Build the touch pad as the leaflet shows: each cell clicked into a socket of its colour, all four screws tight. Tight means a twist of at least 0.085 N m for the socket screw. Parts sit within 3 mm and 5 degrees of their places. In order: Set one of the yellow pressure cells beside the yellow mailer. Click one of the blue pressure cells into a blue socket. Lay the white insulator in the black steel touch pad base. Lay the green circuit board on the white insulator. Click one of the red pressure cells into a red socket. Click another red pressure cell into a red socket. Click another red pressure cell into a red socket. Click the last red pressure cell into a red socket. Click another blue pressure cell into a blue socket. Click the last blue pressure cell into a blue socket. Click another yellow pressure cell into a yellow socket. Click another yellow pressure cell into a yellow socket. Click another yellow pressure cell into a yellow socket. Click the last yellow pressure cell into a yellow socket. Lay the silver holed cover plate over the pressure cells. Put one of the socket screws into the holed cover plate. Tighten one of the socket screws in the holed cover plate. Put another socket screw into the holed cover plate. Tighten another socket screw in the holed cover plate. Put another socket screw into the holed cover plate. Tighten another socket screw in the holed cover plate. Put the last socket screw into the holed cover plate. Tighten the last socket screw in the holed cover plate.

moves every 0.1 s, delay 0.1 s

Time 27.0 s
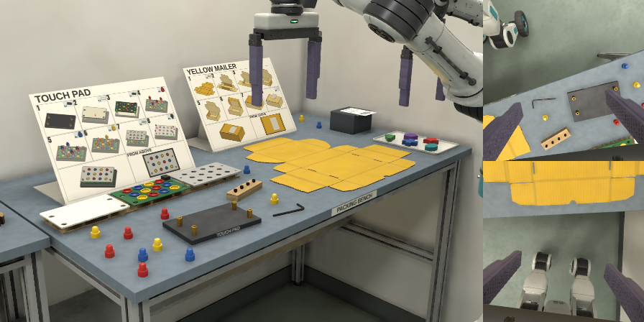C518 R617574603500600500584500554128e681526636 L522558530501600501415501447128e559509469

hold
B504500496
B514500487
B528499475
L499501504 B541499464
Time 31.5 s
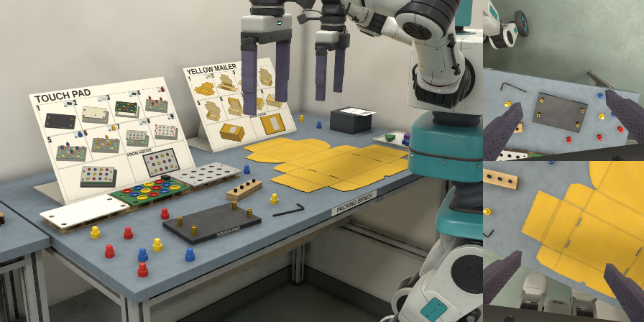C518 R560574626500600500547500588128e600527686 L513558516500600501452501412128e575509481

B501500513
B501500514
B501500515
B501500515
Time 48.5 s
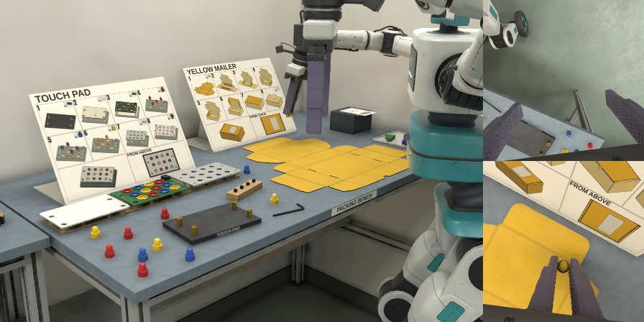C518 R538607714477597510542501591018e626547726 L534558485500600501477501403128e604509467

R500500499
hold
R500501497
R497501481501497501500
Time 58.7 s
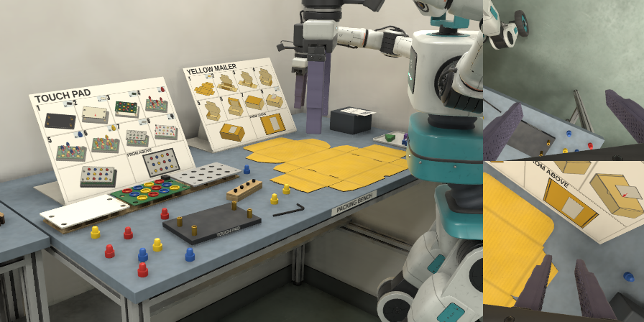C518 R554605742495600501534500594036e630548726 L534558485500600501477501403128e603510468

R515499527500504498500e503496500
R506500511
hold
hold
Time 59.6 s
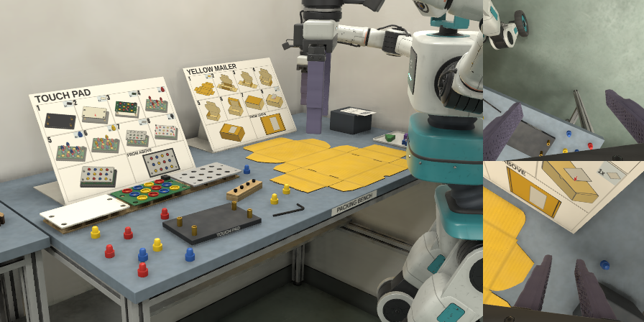C518 R559605752498600501539500592036e631547726 L534558485500600501477501403128e603510468

R502501506500507500500
R504500508500510499500
R505500510499512499500
R506500511499514500500
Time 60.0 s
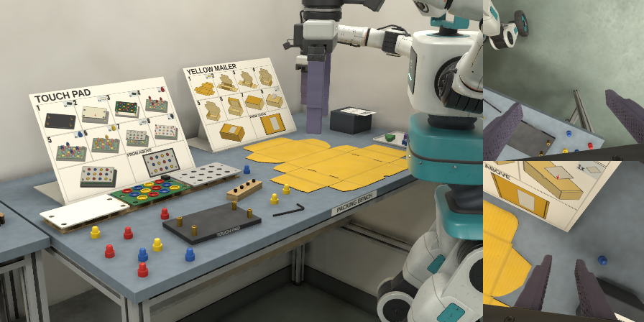C518 R561605755499600501552500586036e630547726 L534558485500600501477501403128e603510468

R507500511500515500500
R507501512500515499500
R510503516500515499500
R513506518500514499500
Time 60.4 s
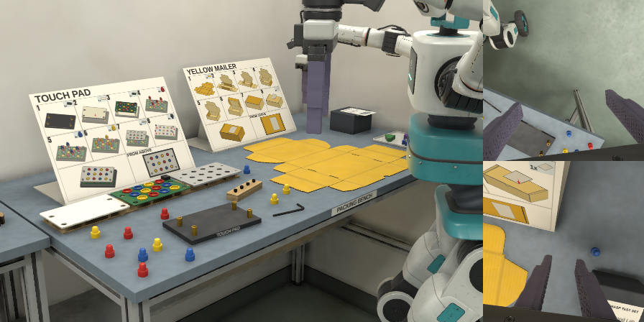C518 R563606760500600500568500573036e630547726 L534558485500600501477501403128e603510468

R517507521500514500500
R518508521500514500500
R517512519500513500500
R515517516500511500500
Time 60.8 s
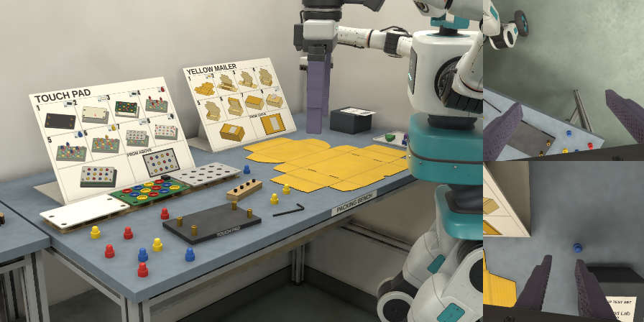C518 R571609768500600500582500557036e632548727 L534558485500600501477501403128e603510468

R510523511501507500500
R505526506501503500500
R502520502
R501512500
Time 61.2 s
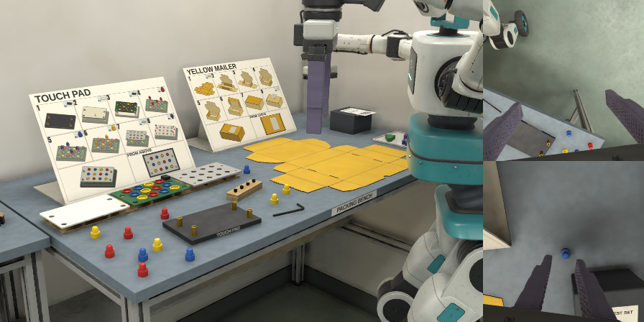C518 R575619773500600500587500550036e634551727 L534558485500600501477501403128e603510468

R500505500
hold
R500500500
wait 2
R500502500
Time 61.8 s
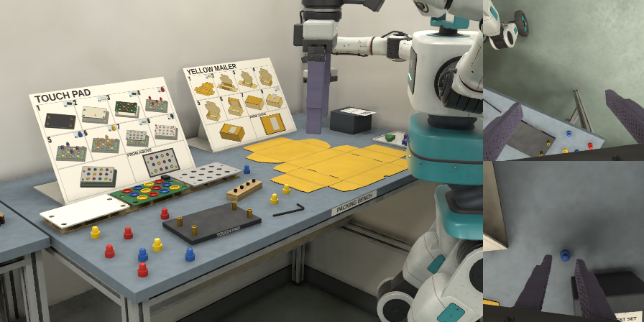C518 R575621773500600501587500550036e634551727 L534558485500600501477501403128e603510468

R500503500500500500503
R501506500
R502509499500500500494
R502512499
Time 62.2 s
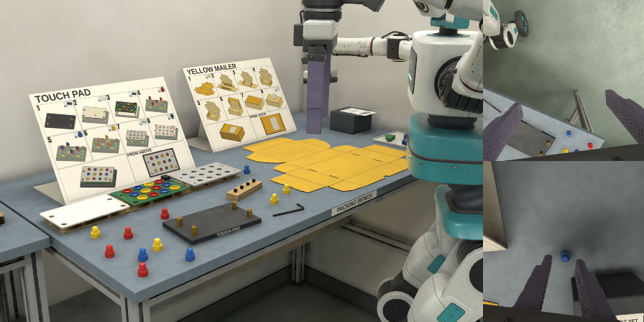C518 R575623773500600501587500550036e634552727 L534558485500600501477501403128e603510468

R501513500499500501494
R501513500
R500511500
R500507500
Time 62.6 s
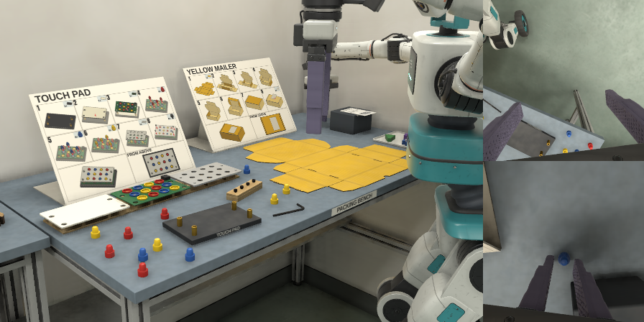C518 R576629772499600500587501550032e635553727 L534558485500600501477501403128e603510468

R500504500500500500495
R500502500
hold
R500500500500500500505
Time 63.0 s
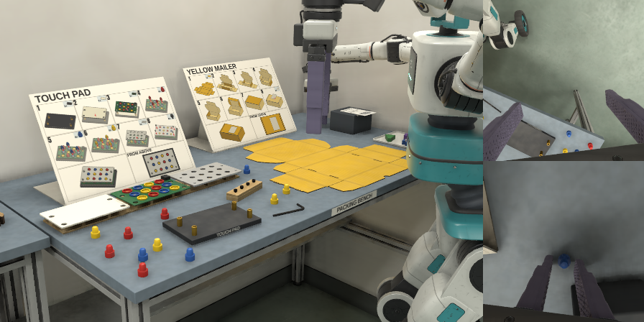C518 R576630772500600500587501550033e634554727 L534558485500600501477501403128e603510468

hold
hold
hold
R500500500500500500472
hold
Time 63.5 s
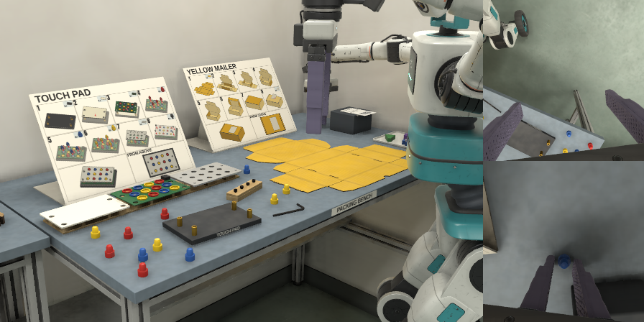C518 R576630772500600500587501550018e634554727 L534558485500600501477501403128e603510468

hold
hold
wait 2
R500495500
R500489500
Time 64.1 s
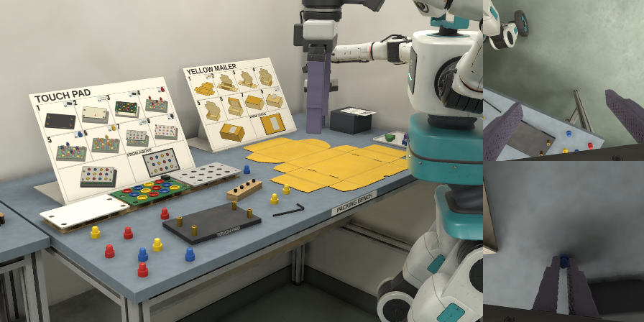C518 R576630772500600500587500550012e634554727 L534558485500600501477501403128e603510468

R500478500
R499469499
R496463496
R493463492501499499500
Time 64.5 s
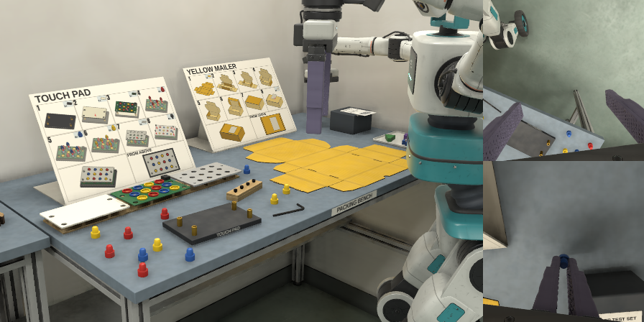C518 R575617772499600500587501550012e635551727 L534558485500600501477501403128e603510468

R487471483501498499500e496489499
R482479475500496500500
R479486468499495500500
R479491463499495500500
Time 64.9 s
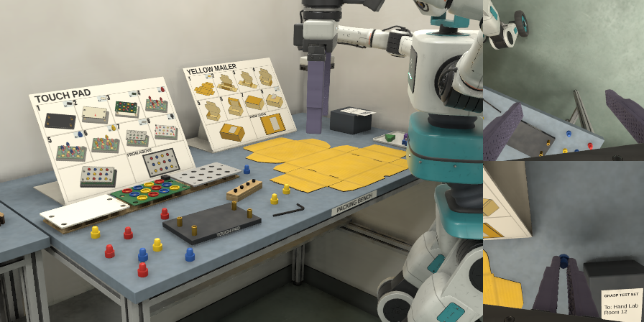C518 R568607762500600501584500554012e634547727 L534558485500600501477501403128e603510468

R477493460500495500500
R477492459500494500500
R477492458499494500500
R479493458499494500500
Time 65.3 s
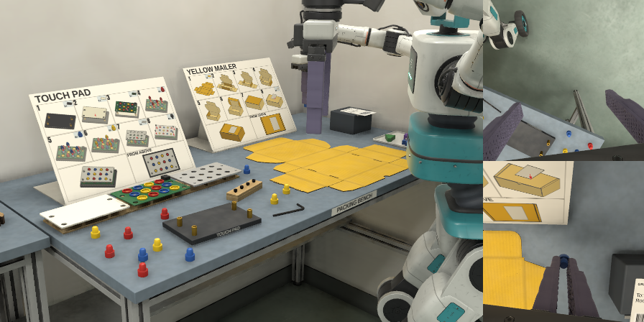C518 R559604746500600501580499560012e631547727 L534558485500600501477501403128e604510468

R482495457499494500500
R485497456499493500500
R487498456499493500500e488495497
R487498456499493500500
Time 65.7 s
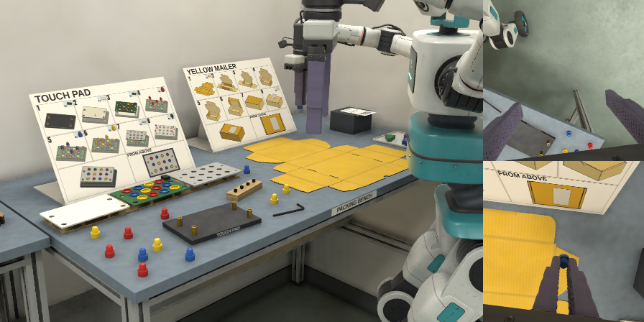C518 R551602725500600501572500569012e624546725 L534558485500600501477501403128e603510468

R488498456499493500500
R489499455500493500500
R489497455500493500500
R488496454499493500500
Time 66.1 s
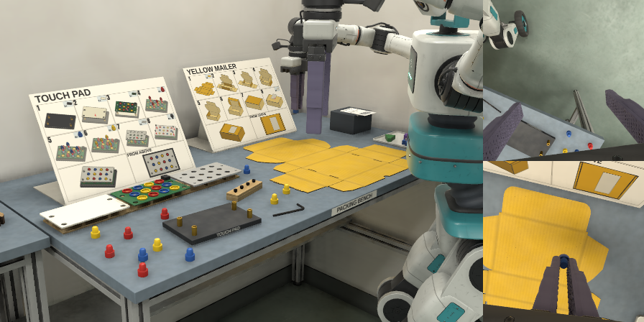C518 R545601705500600501565499576012e617544723 L534558485500600501477501403128e603510468

R489497454499493500500
R492498455500493500500e479494490
R498498456499492500500
R505497456499491500500
